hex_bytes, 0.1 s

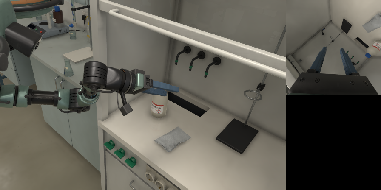R 106 403 605, 86 38 34, -51 66 55, 47. Camera 1676, 4 57 82, 100 -6 0

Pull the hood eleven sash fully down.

7BF70974B8907AD71169C
